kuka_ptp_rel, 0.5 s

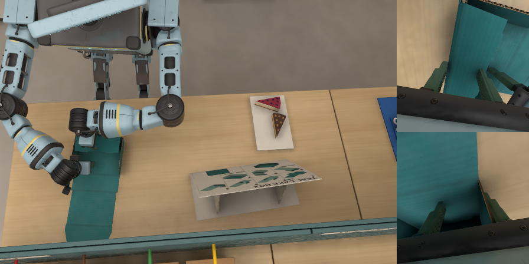R joints 108 11 -87 62 97 -100 -129, 523 -72 758, -42 -1 -91, 0 -100 1, 69. L joints 117 11 -91 98 87 -90 -4, 443 -19 819, -4 1 -100, 100 -1 -4, 55. Torso joints 335. Base. Camera 904 338 2090, -37 4 -93, -2 100 5

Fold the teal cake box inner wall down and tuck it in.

R: PTP_REL {A1 -0.02, A2 0.07, A3 0.00, A4 0.26, A5 -0.01, A6 0.04, A7 0.20}
R: GRIP(69.7)
L: PTP_REL {A1 0.19, A2 0.05, A3 0.87, A4 -0.75, A5 1.67, A6 -0.85, A7 -0.93}
L: GRIP(66.2)
